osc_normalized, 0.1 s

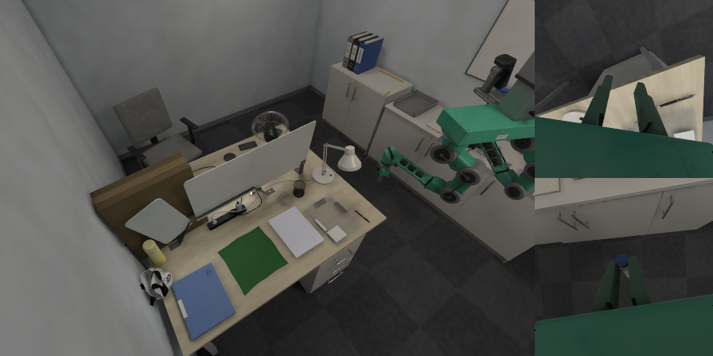R 276 -292 1001, 29 -44 -85, -83 -55 0, 16. L 187 379 896, 4 -1 -100, -97 23 -4, 36. Base. Camera -844 1262 2219, 65 -9 -75, -14 -99 -1

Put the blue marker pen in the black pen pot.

[0.000, 0.000, 0.000, 0.000, 0.000, 0.000, 1.00, 0.000, 0.000, 0.000, 0.000, 0.000, 0.000, 0.31, -0.063, -0.050, 0.016]
